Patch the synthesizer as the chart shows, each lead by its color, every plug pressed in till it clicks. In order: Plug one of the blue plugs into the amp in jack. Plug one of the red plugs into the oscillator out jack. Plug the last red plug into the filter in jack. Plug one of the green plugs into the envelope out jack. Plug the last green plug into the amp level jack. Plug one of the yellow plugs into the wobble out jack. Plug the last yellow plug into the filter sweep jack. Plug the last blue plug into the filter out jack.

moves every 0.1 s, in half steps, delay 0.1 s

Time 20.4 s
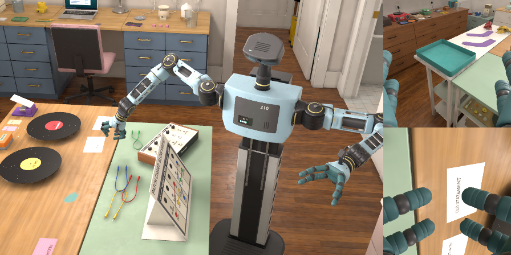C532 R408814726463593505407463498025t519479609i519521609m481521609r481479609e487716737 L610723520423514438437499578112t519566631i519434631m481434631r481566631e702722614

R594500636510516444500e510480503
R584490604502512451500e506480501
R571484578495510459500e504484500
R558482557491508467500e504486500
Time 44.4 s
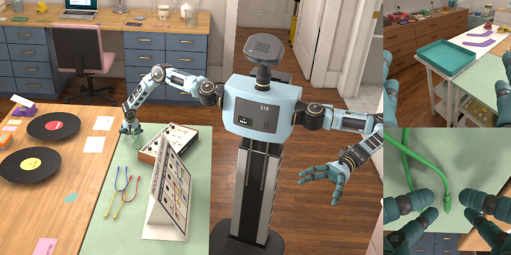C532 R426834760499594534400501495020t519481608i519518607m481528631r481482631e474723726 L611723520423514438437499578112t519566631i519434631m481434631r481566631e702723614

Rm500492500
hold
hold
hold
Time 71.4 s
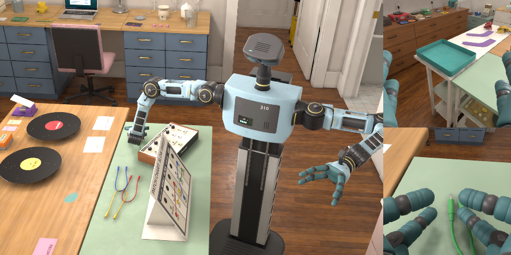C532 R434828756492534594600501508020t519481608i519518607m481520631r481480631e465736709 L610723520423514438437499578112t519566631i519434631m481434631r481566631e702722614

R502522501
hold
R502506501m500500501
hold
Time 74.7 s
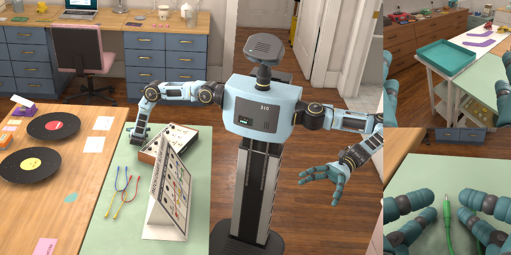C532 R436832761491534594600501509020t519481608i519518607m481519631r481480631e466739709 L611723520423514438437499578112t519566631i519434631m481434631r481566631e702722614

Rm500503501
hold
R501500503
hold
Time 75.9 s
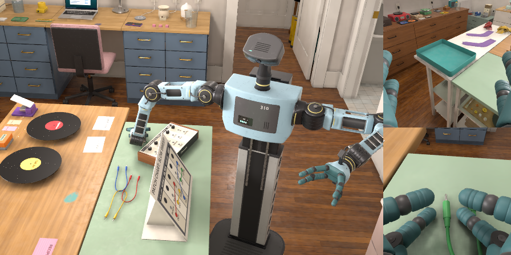C532 R436832761491534594600501509020t519481608i519518607m481519631r481479631e466738709 L610723520423514438437499578112t519566631i519434631m481434631r481566631e702722614

hold
hold
Rm500493500r500507500
Rr500507501
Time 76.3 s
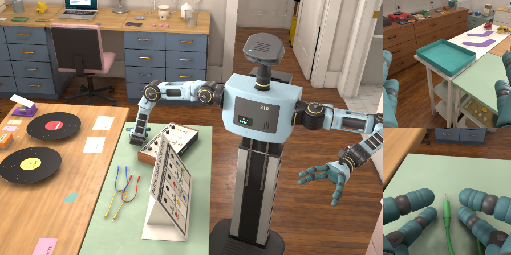C532 R436832761491534594600501509020t519481608i519518607m481518631r481481631e466738709 L610723520423514438437499578112t519566631i519434631m481434631r481566631e702722614

Rm500492500r500507500
Rm500491499r500508499
Rr500507499
Rm500495499r500507499
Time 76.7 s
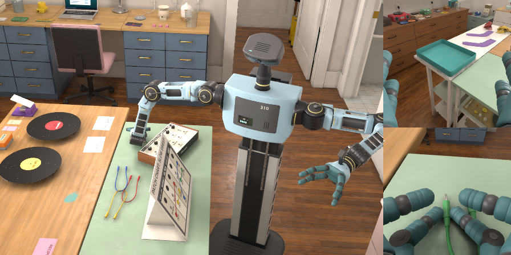C532 R436832761491534594600501509020t519481608i519518607m481510631r481489631e466738709 L611723520423514438437499578112t519566631i519434631m481434631r481566631e702722614

Rm500492497r500510497
Rm500489495r500511496
Rm500487494r500512495
Rr500513494
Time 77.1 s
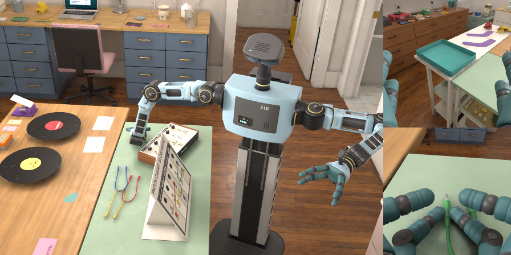C532 R436832761491534594600501509020t519481608i519518607m481510631r481490632e466738709 L611723520423514438437499578112t519566631i519434631m481434631r481566631e702722614

Rm500487494
hold
hold
R502504501
R501506503
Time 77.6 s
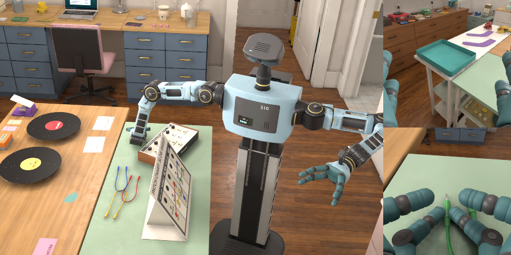C532 R436832761491534594600501509020t519481608i519518607m481509631r481490631e466738709 L611723520423514438437499578112t519566631i519434631m481434631r481566631e702722614

R501508503
hold
hold
hold
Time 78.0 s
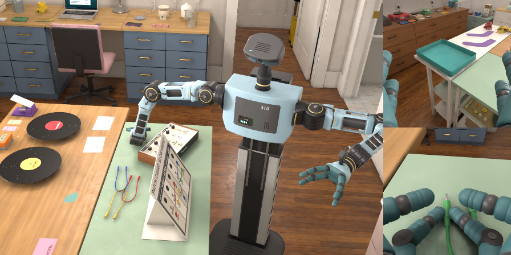C532 R436832761491534594600502509020t519481608i519518607m481510631r481490631e466739709 L611723520423514438437499578112t519566631i519434631m481434631r481566631e702722614

hold
R500508500m500494498r500506498
R500512500m500492497r500509496
Rm500489496r500512495
Rm500488495r500513494
hold
Rm500487494
hold
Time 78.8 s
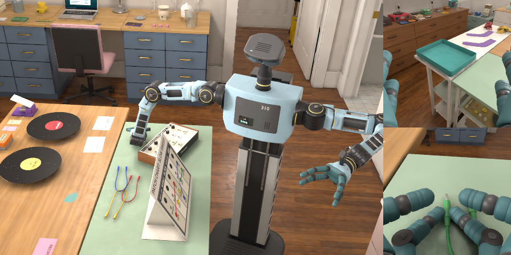C532 R436832761491533594600502509020t519481608i519518607m481510631r481490631e466740708 L611723520423514438437499578112t519566631i519434631m481434631r481566631e702722614

hold
R499500502
R499488502
R499478502
R501468503m500496499r500505499
R503462502m500493498r500508497
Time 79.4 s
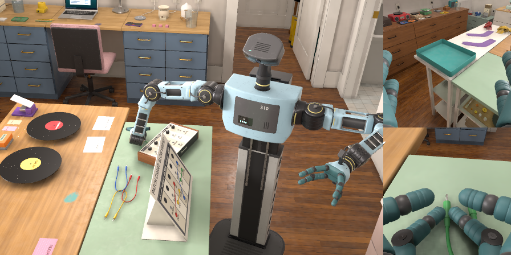C532 R436830761491534593600501509020t519481608i519518607m481510631r481490631e465736709 L610722520423514438437500578112t519566631i519434631m481434631r481566631e702723614

R503460502m500490497r500511496
R502460501m500488495r500513494
R502464501m500487494
R500472500m500496498r500504498
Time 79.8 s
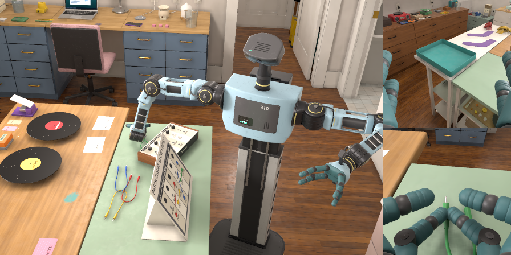C532 R436823761491534593600501509020t519481608i519518607m481506630r481494630e465730710 L611723520423514438437499578112t519566631i519434631m481434631r481566631e702722614

Rm500499499r500501500
Rr500501500
Rm500499500r500500499
Rr500500499
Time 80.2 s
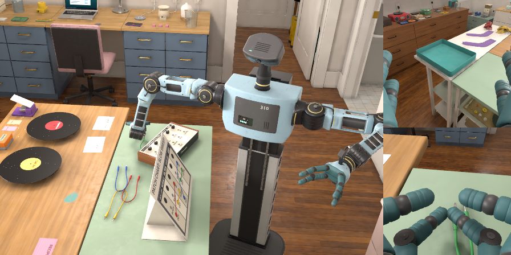C532 R436822761491534594600501509020t519481608i519518607m481507631r481493630e465728710 L611723520423514438437499578112t519566631i519434631m481434631r481566631e702722614

hold
R500498500t500500501i500501502m500512499r500488500
R499494490494500499500m500521483r500479484
R494488474487500499500m500520482r500481483
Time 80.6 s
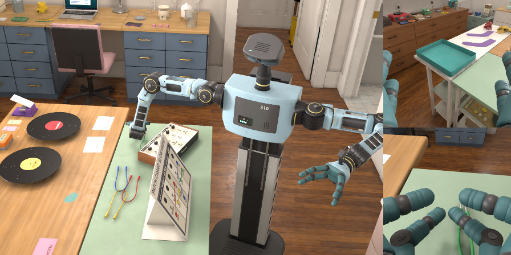C532 R436822760491535593600501509021t519481608i519519608m481516628r481483627e465728710 L610723520423514438437499578112t519566631i519434631m481434631r481566631e702722614

R489478453476502498500m500512485r500489485
R486470435467502498500m500503490r500498490
R483464424463502498500m500495494r500504494
R481464419460502498500m500493496r500506496e519430520
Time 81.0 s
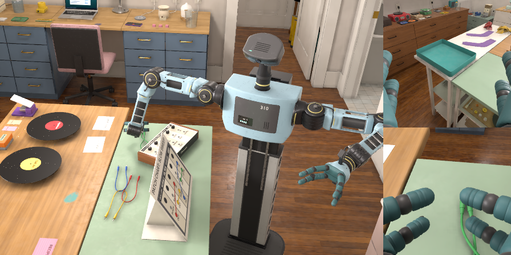C532 R433818750492550586600501508021t519481609i519519609m481524610r481476610e466719712 L610723520423514438437499578112t519566631i519434631m481434631r481566631e702722614

R480462416458502497500t500501500i500498499m500499500r500501500
R478462417458502497500t500505498i500493496m500495497r500505497
R478462417456502496500t500499500i500501500m500497499r500503499
R480464416456502496500t500498501
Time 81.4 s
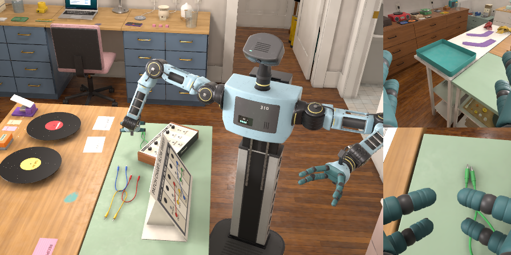C532 R430813739494565576600502507015t519484608i519515607m481520609r481480609e469710715 L611723520423514438437499578112t519566631i519434631m481434631r481566631e702722614

R479464413456502496500
R480464416458502497500
R483468427463500498500
R486472442470500500500
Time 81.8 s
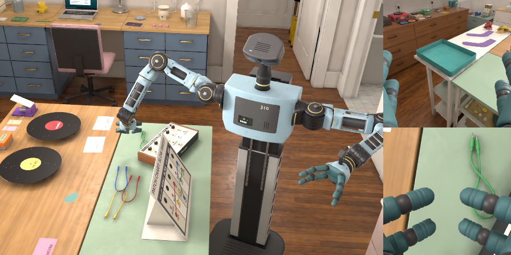C532 R427808725495580560600501506022t519481609i519519609m481519609r481481609e473704717 L611723520423514438437499578112t519566631i519434631m481434631r481566631e702722614

R491482463480500498500
hold
hold
hold
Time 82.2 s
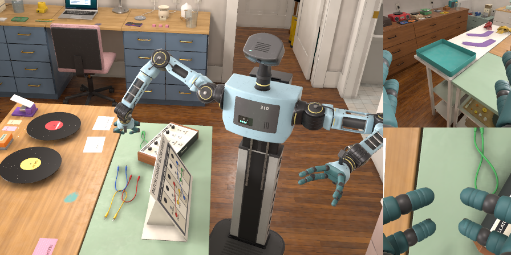C532 R426806720496585553600501506022t519481609i519519609m481519609r481481609e474703718 L610723520423514438437499578112t519566631i519434631m481434631r481566631e702722614

hold
R502498501
hold
R503500495497502501500
R507506479488504500500
R512514454475508500500
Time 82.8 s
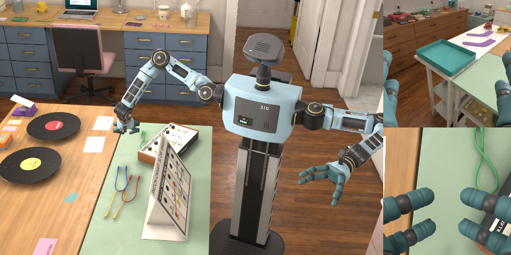C532 R426806719496586552600501505022t519481609i519519609m481519609r481481609e474703719 L610723520423514438437499578112t519566631i519434631m481434631r481566631e702722614

R519518424461514501500
R524520390444520501500e509494509
R525514356430526502500e510492508
R523502323416534504500e510488508
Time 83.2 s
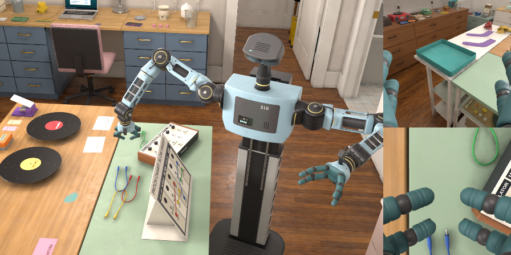C532 R430810704499595530600502496022t519481609i519519609m481519609r481481609e475702720 L610723520423514438437499578112t519566631i519434631m481434631r481566631e702722614

R515480296403546506500e513488510
R506452279393556507500e516486513
R488420274387568510500e518486517
R469388284385582509500e522488519
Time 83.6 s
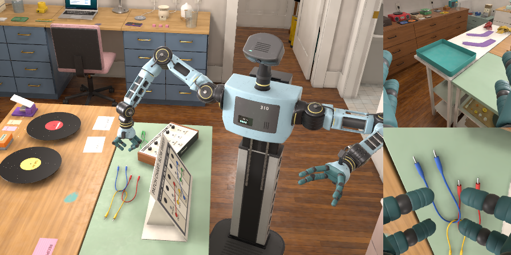C532 R431805671497598480596497471022t519481609i519519609m481519609r481481609e477700721 L610723520423514438437499578112t519566631i519434631m481434631r481566631e702722614

R449360307386594508500e522490522
R430346345392608504500
R417344394400618499500
R414356448412626490500e526496528
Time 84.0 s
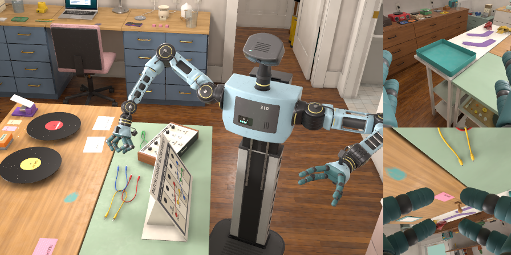C532 R421783643471573438570472434022t519481609i519519609m481519609r481481609e480698723 L611723520423514438437499578112t519566631i519434631m481434631r481566631e702722614

R423382499426632482500e527496529
R441418545441634470500e527496526
R463466583458634456500e523504524
R481512608471632445500e513514521
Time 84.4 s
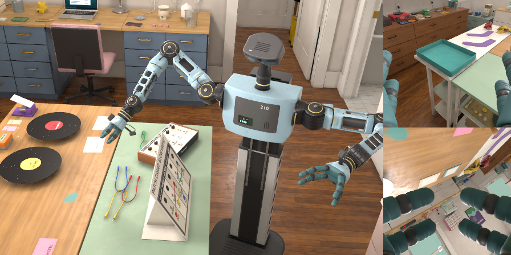C532 R409767645438558447512440421022t519481609i519519609m481519609r481481609e484696727 L611723520423514438437499578112t519566631i519434631m481434631r481566631e702722614

R488558626480628432500e495532513
R491600632486624422500e475550504
R498628623491616413500e458564493
R515638600493604409500e451572482
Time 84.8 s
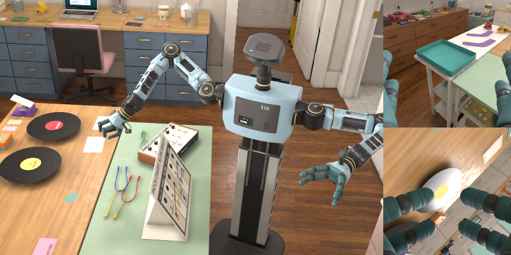C532 R407779665440578483442442442022t519481609i519519609m481519609r481481609e482702729 L611723520423514438437499578112t519566631i519434631m481434631r481566631e702722614

R534630571492588411500
R549612543494574416500e455566470
R556588519493560425500
R555564503492546436500
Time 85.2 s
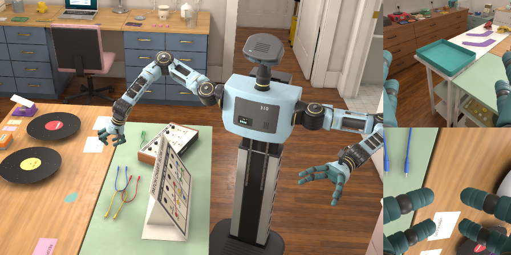C532 R413798675476597498405476478022t519481609i519519609m481519609r481481609e475712725 L610723520423514438437499578112t519566631i519434631m481434631r481566631e702723614

R547544494492534448500
R537528491494524462500
R524516493496514475500
hold
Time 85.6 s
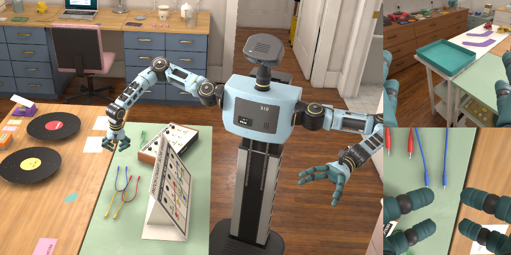C532 R420804674499600497400499494022t519481609i519519609m481519609r481481609e472716721 L610723520423514438437499578112t519566631i519434631m481434631r481566631e702723614

hold
hold
hold
R507510504t500502500i500498500m500498500r500502500
